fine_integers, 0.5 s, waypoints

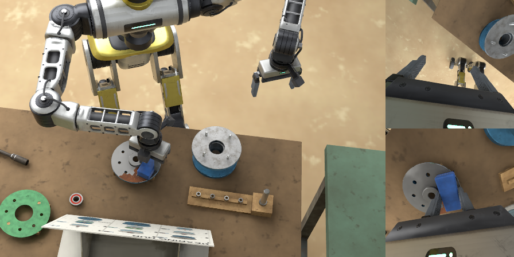R 465 -71 853, 0 0 -100, 68 74 0, 39. L 390 326 999, 0 0 -100, 0 -100 0, 110. Base. Camera 1332 -286 2466, -50 20 -84, 28 96 6
46459,-7102,85343,-11377,-29273,18,3907,38998,32625,99878,-31410,2,-3,11000,0,0,0

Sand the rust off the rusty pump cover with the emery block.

47844,-8701,85040,-12863,-28627,32,2909,39003,32661,99861,-31415,0,-1,11000,-21,11,3
